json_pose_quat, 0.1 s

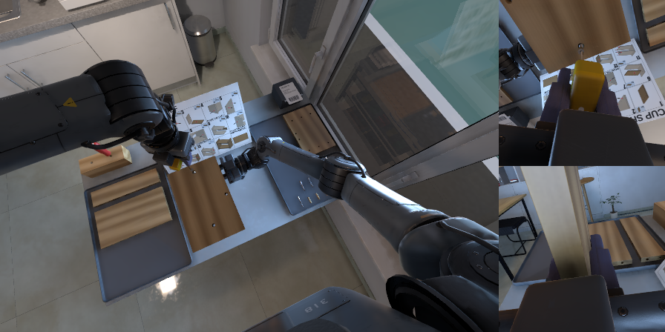R 466 39 207, 0 100 2, 100 0 0, 20. L 465 59 436, 2 -1 -100, 57 82 1, 26. Base. Camera 208 -21 960, 30 -13 -94, -40 -92 0
{"right": {"position": [0.466, 0.039, 0.207], "rotation": [0.504, -0.494, -0.496, -0.505], "gripper": 0.020}, "left": {"position": [0.465, 0.059, 0.436], "rotation": [0.009, 0.297, 0.955, 0.000], "gripper": 0.026}, "base": [0.000, 0.000, 0.000]}

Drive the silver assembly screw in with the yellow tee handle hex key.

{"right": {"position": [0.467, 0.039, 0.207], "rotation": [0.504, -0.499, -0.496, -0.501], "gripper": 0.000}, "left": {"position": [0.465, 0.060, 0.436], "rotation": [0.009, 0.131, 0.991, 0.001], "gripper": 0.000}}
